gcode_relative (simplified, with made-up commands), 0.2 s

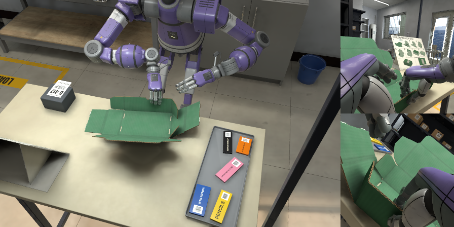R 440 37 860, 31 8 -95, 88 35 32, 1, tips 16 36 125, 21 53 126, 4 51 125, -12 48 121. L 361 150 935, 0 -76 -65, -86 33 -38, 96, tips 15 8 124, 21 -104 125, 4 -106 125, -12 -105 122. Base. Camera 1414 398 1916, -64 -20 -74, -28 96 -2

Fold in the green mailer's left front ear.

T1 G91 G1 X-9.8 Y-4.7 Z24.0 A0.0 B0.0 C0.0 S1.2
T1 M100 (thumb) 0.1 -1.9 -0.5
T1 M100 (index) 0.0 3.0 -0.5
T1 M100 (middle) -0.1 1.8 0.3
T1 M100 (ring) -0.2 2.1 0.1
T2 G91 G1 X9.6 Y9.7 Z5.2 A5.3 B-5.5 C-1.5 S92.6
T2 M100 (thumb) -0.1 -3.5 1.0
T2 M100 (index) -0.5 5.2 0.8
T2 M100 (middle) 0.0 3.3 0.3
T2 M100 (ring) 0.0 3.8 0.2
